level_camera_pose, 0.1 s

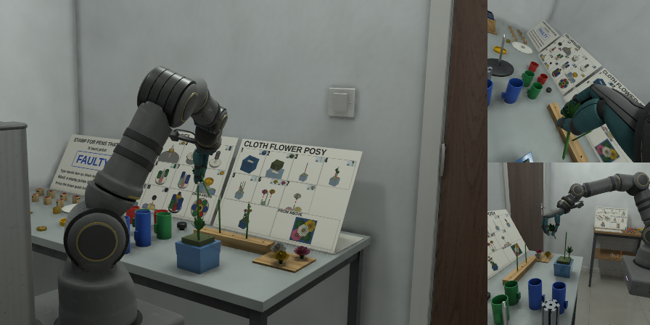R -114 279 1421, -19 97 13, 7 -12 99, 5, tips 13 29 104, 17 48 105, 4 46 105. Base. Camera 491, 0 16 99, 100 -2 0
R471570605481597513507488599005t500500500i500500500m500500500 B500500500

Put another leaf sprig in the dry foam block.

R471571604468594515489481597002t500502499i500498499
